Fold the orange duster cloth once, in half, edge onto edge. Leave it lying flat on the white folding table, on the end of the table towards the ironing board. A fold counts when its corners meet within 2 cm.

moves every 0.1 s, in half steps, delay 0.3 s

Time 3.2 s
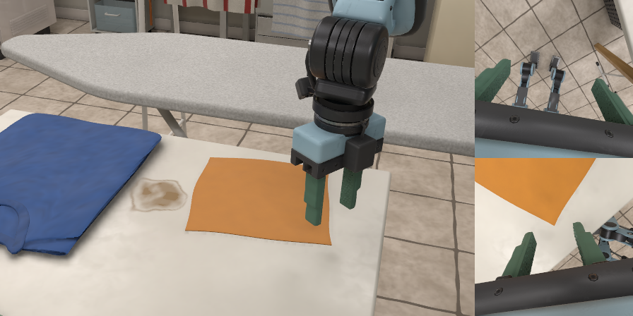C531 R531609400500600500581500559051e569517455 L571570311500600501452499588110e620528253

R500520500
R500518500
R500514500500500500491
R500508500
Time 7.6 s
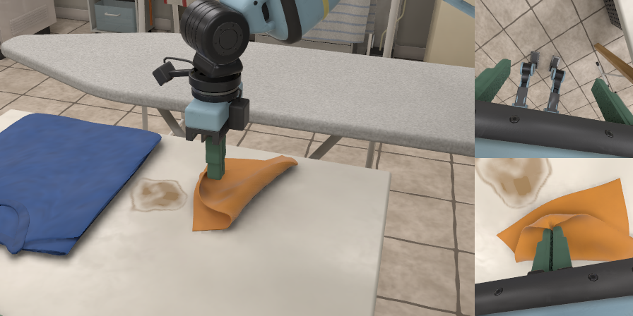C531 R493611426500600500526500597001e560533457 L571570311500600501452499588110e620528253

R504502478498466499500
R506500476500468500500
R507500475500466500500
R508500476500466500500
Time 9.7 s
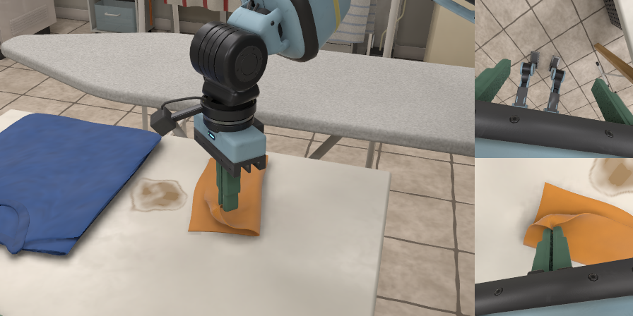C531 R498613411500600500451500587005e557534453 L571570311500600501452499588110e620528253

R506478499
R512460501500500500514
R523442500
R534432498500500500514e530472520
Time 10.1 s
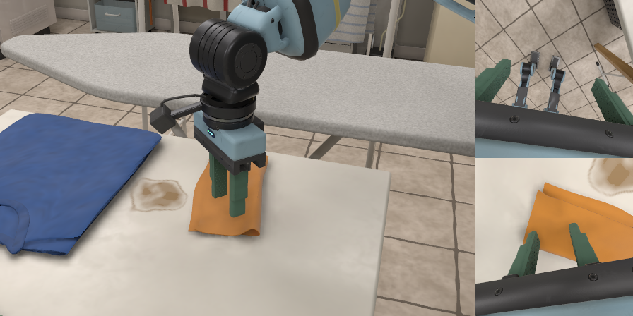C531 R498612411500600500451500587047e557533454 L571570311500600501452499588110e620528253

R546434500
R550444501501500498506
R544462501
R533478500
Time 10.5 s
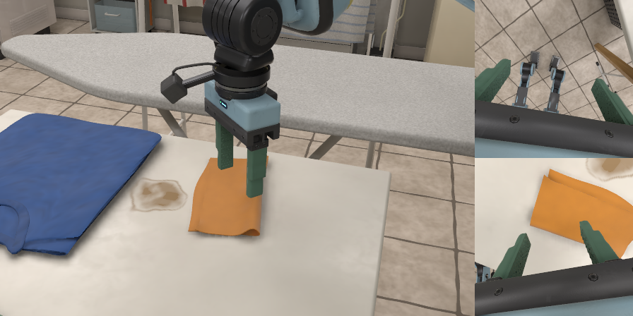C531 R502600411500600499451500587074e562529457 L571570311500600501452499588110e620528253

R516490499
R506496499
hold
hold
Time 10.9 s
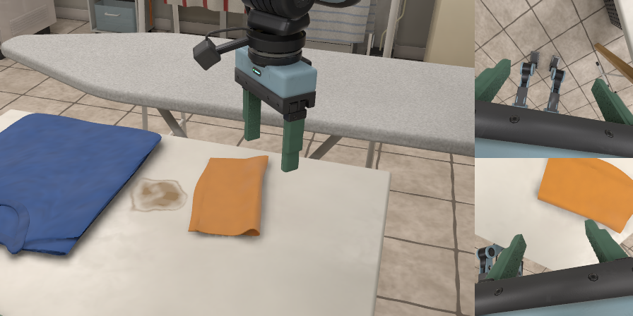C531 R512591411500600500451500587080e568527463 L571570311500600501452499588110e620528253

hold
hold
hold
hold
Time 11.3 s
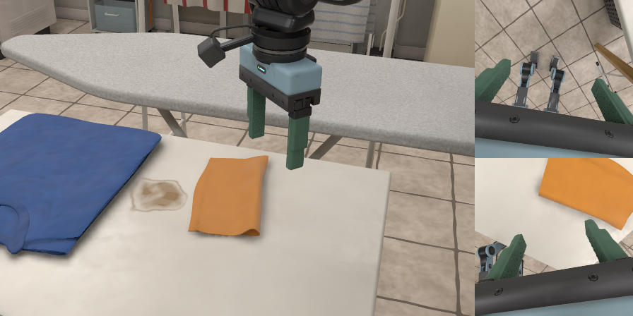C531 R513590411500600500451500587080e568527463 L571570311500600501452499588110e620528253

hold
hold
hold
hold
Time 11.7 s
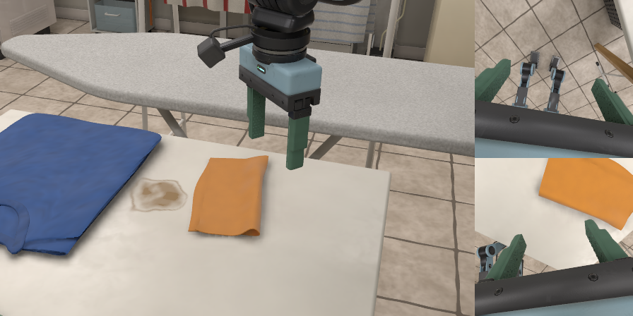C531 R513590411500600500451500587080e568527463 L571570311500600501452499588110e620528253

done
